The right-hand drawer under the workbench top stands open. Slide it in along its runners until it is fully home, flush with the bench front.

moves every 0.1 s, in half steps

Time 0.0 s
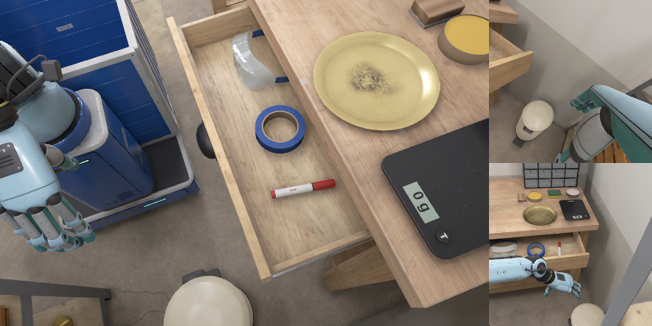C566 R420623288500600499535499406114t518487647i525624648m505625649r485625645l467623622e333520383

hold
R502500499t500503501i500496501m500496500r500496500l500497501
R504502500t500505501i500495501m500495500r500495500l500497502
R511504498501498497500i500495500m500495500r500495500
R515508498500498496500t500505500i500496500m500495500r500495500
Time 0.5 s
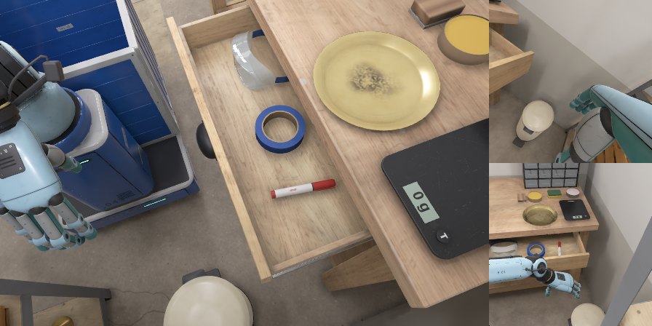C566 R421623288500600499535499406108t518493648i525618649m505619649r485620645l466620624e333520382

R523512495500496493500t500505500i500496500m500495500r500495500l500499501
R526516493499496491500t500504500i500495500m500495500r500495500l500498501
R534520493500494488500t500505500i500496500m500495500r500495500l500497502
R538522493500494486500t500504500i500496500m500495500r500495500l500496502
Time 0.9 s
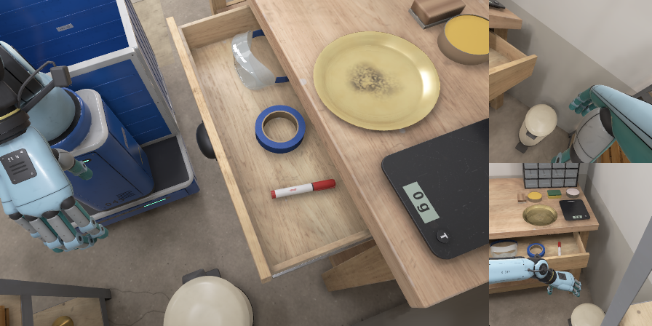C566 R425626287505600499538498407096t518499648i525612649m505613649r485613645l467617626e335520380

R543526494499492484500t500504500i500496500m500495500r500495500l500496502
R546528495501492483500t500504500i500496500m500495500r500495500
R552530496500492481500t500504500i500496500m500495500r500495500l501496502
R554530497502492480500t500504500i500496500m500495500r500495500l501496502
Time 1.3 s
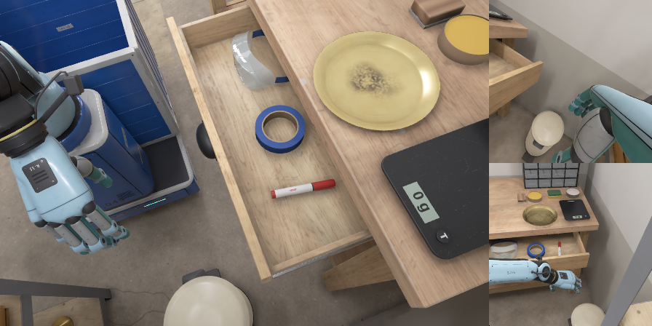C566 R433630286513599500541494409085t518504648i525607649m505606649r485606645l467611628e340519376

R557532500502492477500t500504500i500496500m500495500r500495500
R558536502502490477500t500504500i500496500m500495500r500495500l500496501
R559538503503490475500t500504500i500496500m500495500r500495500l500495501
R559536503502490473500t500504500i500495500m500495500r500495500l499496500
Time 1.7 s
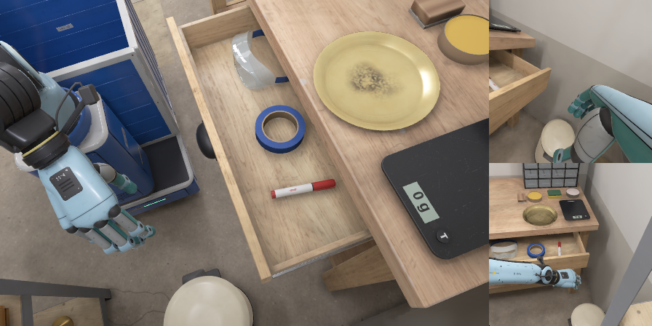C566 R443635286525597502545491411074t518509648i525602649m505600649r485600645l468601631e345520371

R557536504504490472500t500504500i500496500m500495500r500495500l499500499
R556538507504490472500t500504500i500495500m500495500r500495500l499503498
R556536507505490471500t500504500i500495500m500495500r500495500l499504498
R556534510504490469500t500504500i500495500m500495500r500495500l499504498
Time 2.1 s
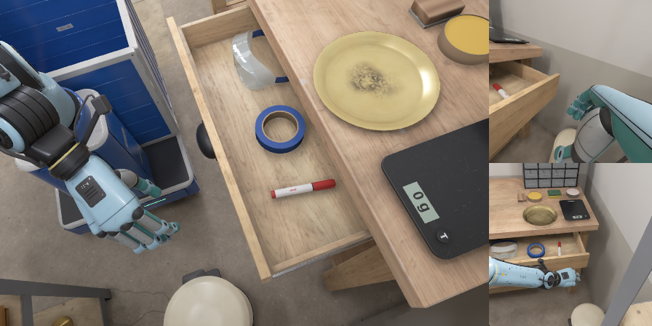C566 R452641287538592506548486413063t518514648i525595649m505593649r485593645l468599632e351523366

R554534511506490468500t500504500i500495500m500495500r500495500l499506498
R550534516506490468500t500505500i500495500m500495500r500495500l499509498
R546532516509490469500t500505500i500495500m500495500r500495500
R542530518509492469500t500505500i500495500m500495500r500495500
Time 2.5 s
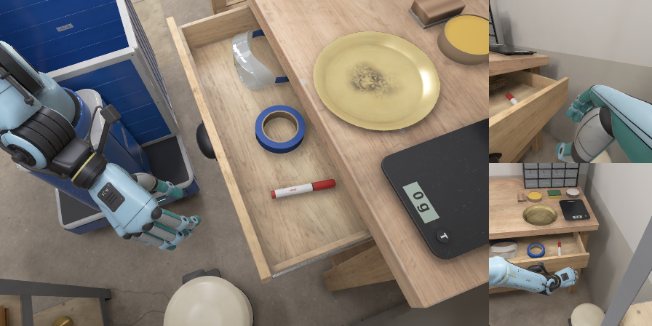C566 R461645290552585512550481415051t518519648i525589649m505587649r485587645l468605630e358525359

R539528521509492469500t500504500i500495500m500495500r500495500
R537526522509492469500t500504500i500495500m500495500r500495500
R534524524509492469500t500504500i500494500m500495500r500495500
R529522524510494470500t500504500i500494500m500495500r500495500
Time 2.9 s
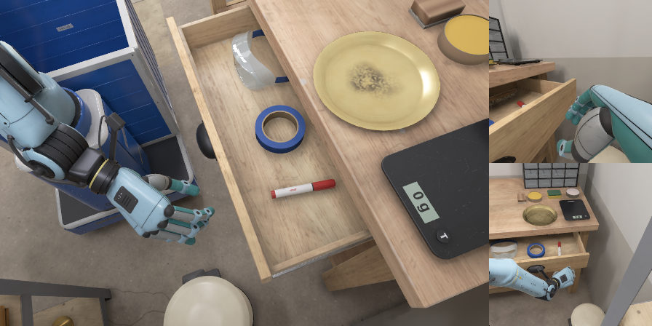C566 R467649293564575518550477417039t518524648i525582649m505580649r485581645l468606630e365528353

R523520526508494471500t500504500i500494500m500495500r500495500
R518518524508494471500t500504500i500494500m500495500r500495500
R515518524509494473500t499505500i500494500m500495500r500495500
R511516521509494473500t499505500i500494500m500495500r500495500
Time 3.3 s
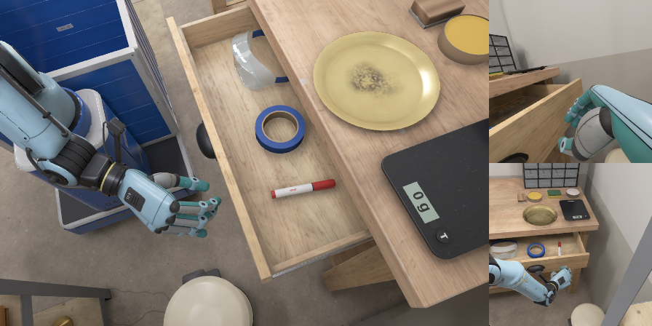C566 R470651297573564523549473417027t518529648i525574649m505574649r486574645l468606630e370533347

R508514521509494476500t500505500i500494500m500495500r500495500
R507512519509496476500t500505500i500494500m500495500r500495500
R504510518508496479500t500505500i500494500m500495500r500495500
R502508518506498480500t500505500i500494500m500495500r500495500
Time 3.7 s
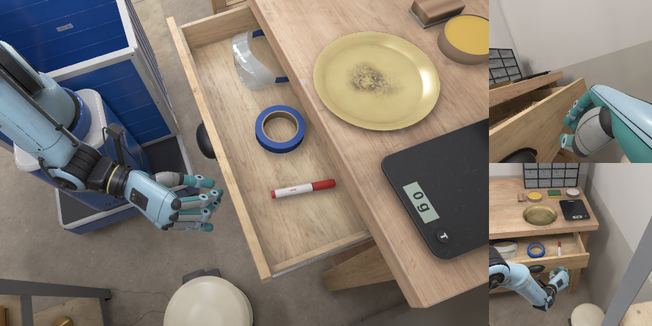C566 R472652301580554527548471417014t518536648i525567650m505568649r486568645l467606630e375537343

R497508518506498482500t500505500i500493500m500495500r500495500
R496506517506498482500t500505500m500495500r499495500
R497506514505498485500t500505500m500496500r499495500
R497504511504498488500t500505500r500497500
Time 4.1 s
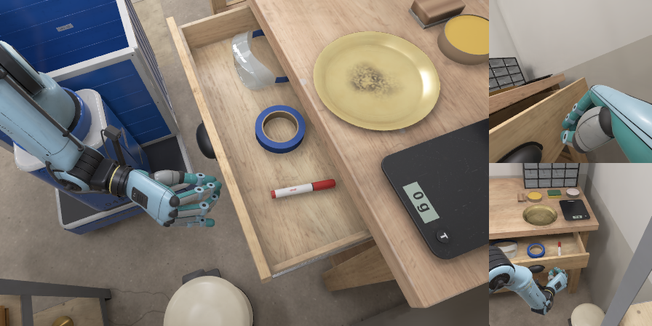C566 R471653303584546529546469417002t518542648i525561650m505562649r485562645l467606630e377540340

R498502508504498491500t500505500
R499502506t500505500
Rt500505500
Rt500505500
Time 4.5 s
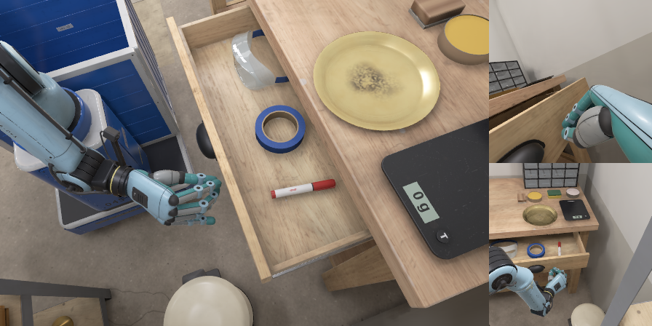C566 R471653304585543530545468417000t518547649i525561650m505561649r485561645l467606630e379542339

Rt500505498i500497498m500498499
Rt501511496i500493497m500497498l500501500e495504503
Rt501512495m500497498
Rt501507498i499495499m500499500
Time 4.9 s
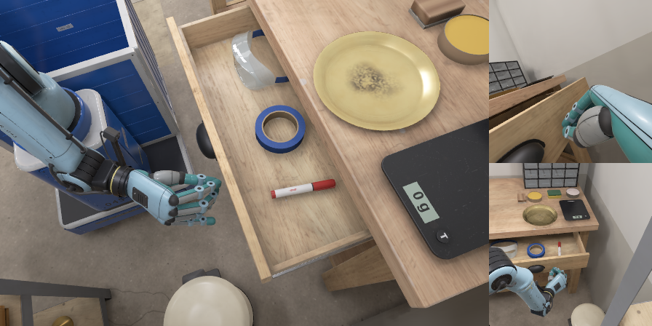C566 R471653304585543530545468417000t518550647i526562650m505559648r485561645l466606630e378542339

Rt500502499i499497499m500500501
hold
R501500502501500497500t500502499i500498499
R503504501
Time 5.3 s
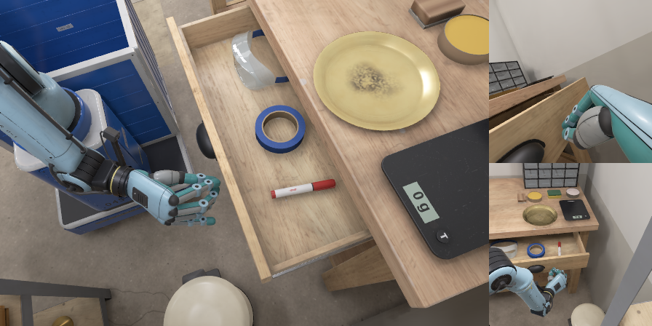C566 R471653304585542530545468417000t517546648i525558649m505560649r485561645l466607630e378542339

R507508503501500494500
R508510502501500494500
R509510504503500493500
R512510504
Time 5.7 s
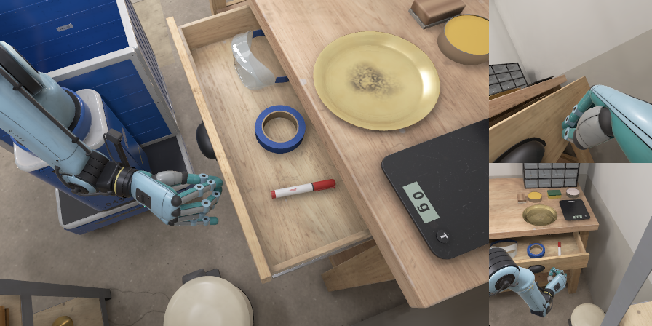C566 R472655304587539531544468416000t517546648i525558649m505560649r485561645l466607630e380544338

R513508506502500496500i501502500
R515504505502500496500t501504499
R516502507t501504498
R517502508
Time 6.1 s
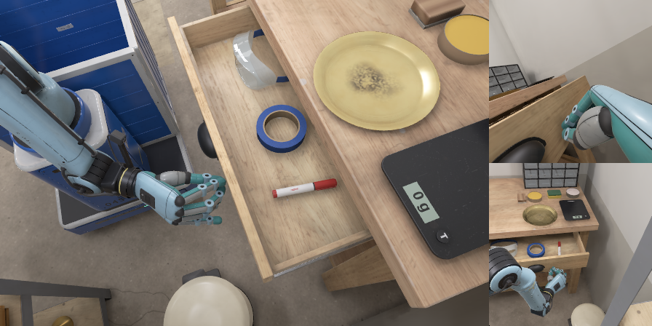C566 R474655305587537531544468416000t517546648i525558649m505560649r485561645l466607630e382546337

R520502509i500503500
R520500509i500503500
R520500509
R519500507
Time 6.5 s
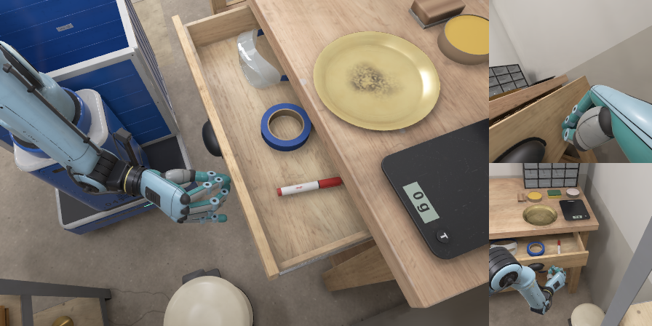C566 R477655306587537531544468416000t517546648i525557649m505560649r485561645l466607630e384546337

R520500509
R519502507t500504499
R517502508
R517502508
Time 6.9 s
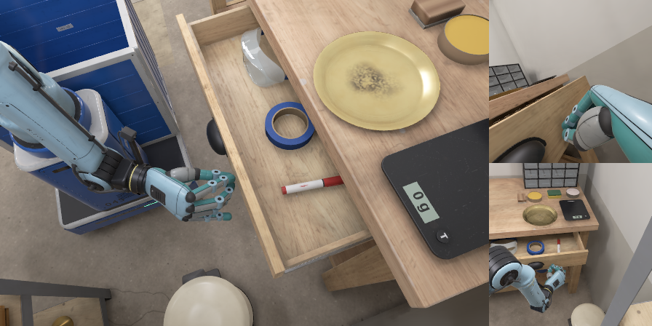C566 R479655307588537531544468416000t516546648i525557649m505560649r485561645l466607630e385547337

R517500508
R518500510i501504500
R519500507i501504500
R519498507i501503500
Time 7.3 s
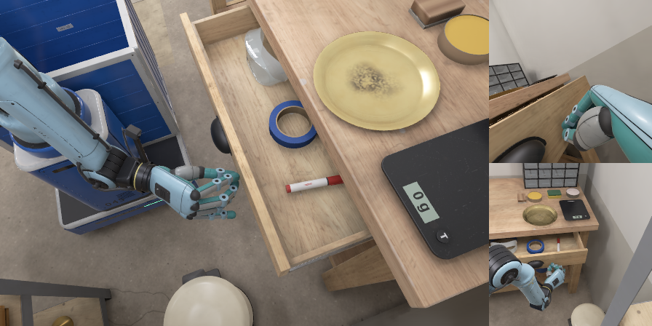C566 R481655308587537531544468416000t516546648i525558649m505560649r485561645l466607630e386547338

R519498507i501503500
R520498509i501504500
R519500507
R519500507
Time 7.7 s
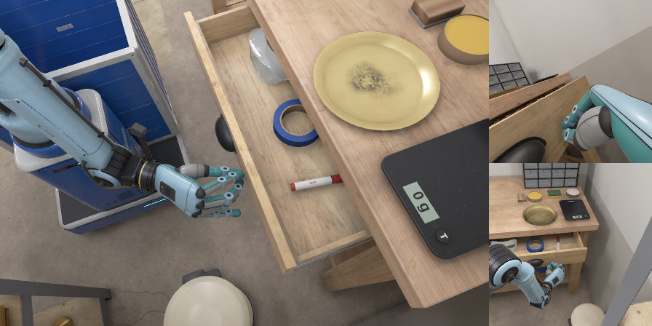C566 R484655309587537531544468416000t516546648i525557649m505560649r485561645l466607630e387547338

R519500507
R520500509
R520500509
R520500509t501503499
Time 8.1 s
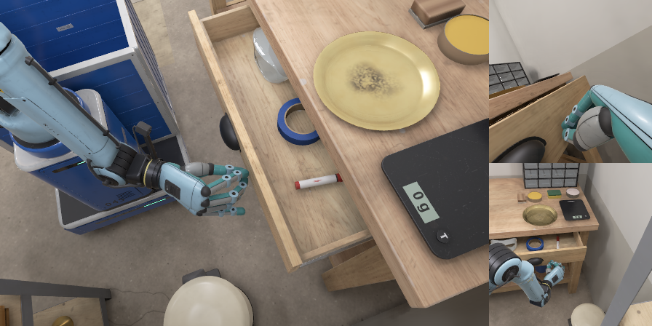C566 R486655309587537531544468416000t516546648i526557649m505560649r485561645l466607630e389547339

R519500507
R519500507
R519500507
R519500507
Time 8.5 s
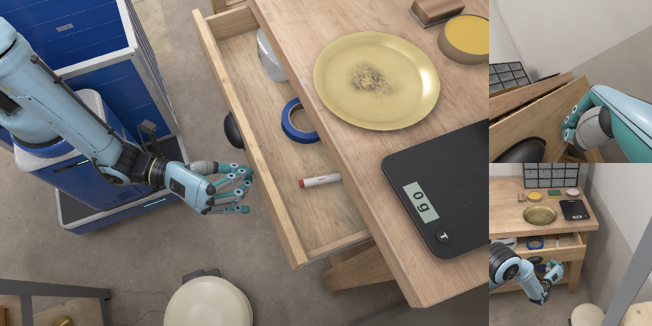C566 R489655310587537531544468416000t517545648i526557649m505560649r485561645l466607630e390548339

R519500507
R519500507
R519500507
R520500509
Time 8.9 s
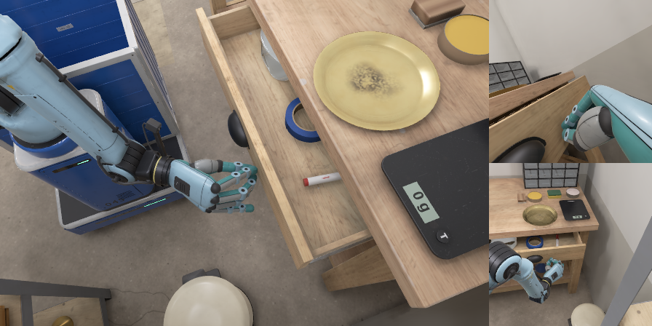C566 R491655311587537531544468416000t517545648i526557649m505560649r485561645l466607630e391548339

R520500509
R520500509
R519500507
R519500507
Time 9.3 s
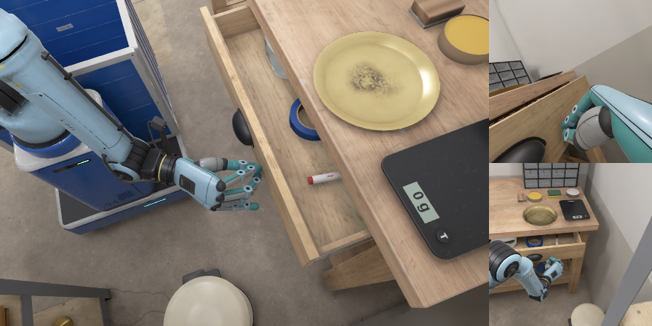C566 R493655312587537531544468416000t517545648i526557649m505560649r485561645l466607630e392548340

R519500507
R519500507
R518500506
R516500507
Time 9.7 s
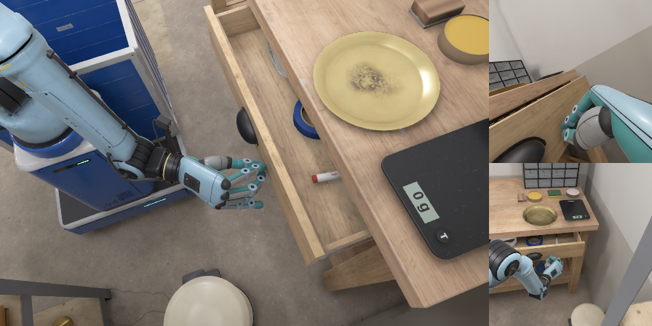C566 R496655313587537531544468416000t517545648i526557648m505560649r485561645l466607630e394549340

R517500508
R517500508
R520500509
R520500509
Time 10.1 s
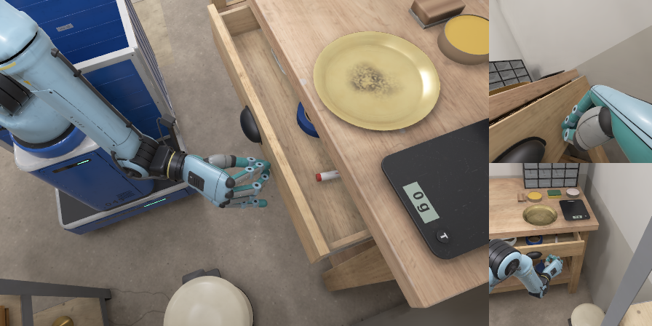C566 R498655314587537531544468416000t517545648i526557649m505560649r485561645l466607630e395549341

R520500509
R520500509
R520500509
R520500509
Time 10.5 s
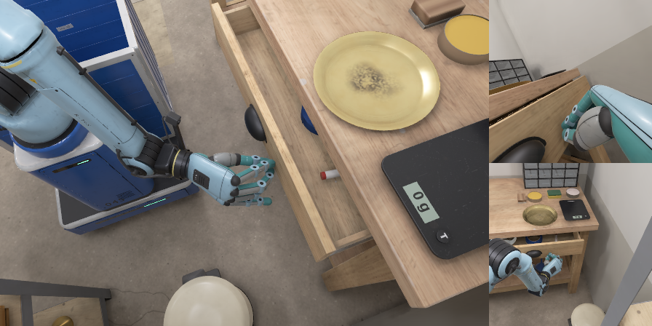C566 R500655315587537531544468416000t517546648i526557649m505560649r485561645l466607630e396549341

R519498507
R517498508
R517498508
R517498508
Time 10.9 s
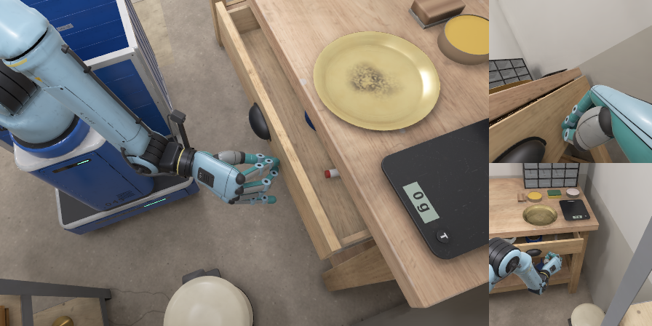C566 R502655315587537531544468416000t517546648i525557649m505560649r485561645l466607630e397549342

R519498507
R520498509
R520498509
R520500509
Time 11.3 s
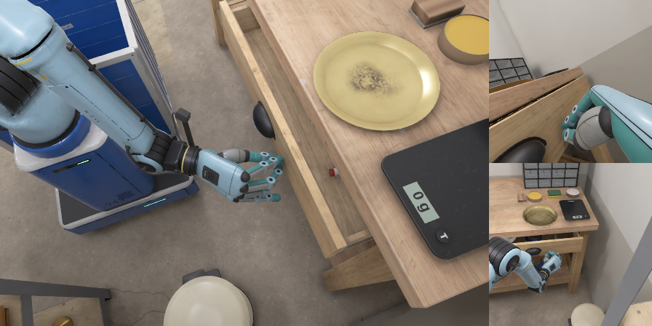C566 R505655316587537531544468416000t517546648i525557649m505560649r485561645l466607630e398550342

R519500507
R519500507t500503499
R519500507i501505501
R519500507i501505501
